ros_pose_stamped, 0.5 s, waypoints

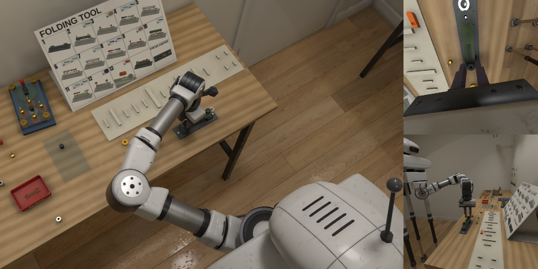R 694 -68 913, 0 0 -100, -99 -17 0, 22. Base. Camera 193 325 2143, 32 -30 -90, -52 -85 10
pose: {position: {x: 0.6939, y: -0.0682, z: 0.9126}, orientation: {x: 0.764, y: -0.646, z: 0.001, w: 0.001}}
gripper: {position: 0.0221}
base: {forward: 0.0000, left: 0.0000, turn_left: 0.000}

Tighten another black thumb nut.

pose: {position: {x: 0.6940, y: -0.0683, z: 0.9125}, orientation: {x: 0.764, y: -0.645, z: 0.001, w: 0.001}}
gripper: {position: 0.0001}
base: {forward: 0.0000, left: 0.0001, turn_left: 0.000}
